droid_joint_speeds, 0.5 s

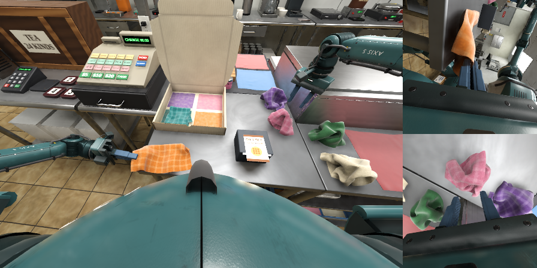R joints 106 47 -121 65 -72 77 -117, 560 -401 134, 0 0 -100, 77 63 0, 40. L joints 62 73 -104 91 -9 69 -38, 341 248 53, -9 -97 -22, -2 -22 98, 3. Torso joints 434. Base. Head 0 52. Camera 104 0 495, 62 0 -79, 0 -100 0

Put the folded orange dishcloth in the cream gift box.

[0.00, 0.00, 0.00, 0.00, 0.00, 0.00, 0.00, 0.64, 0.47, 0.10, 0.03, 0.42, -0.58, -0.33, 0.83, 1.00, 0.001, 0.000, 0.000, 0.000, 0.00, 0.00]
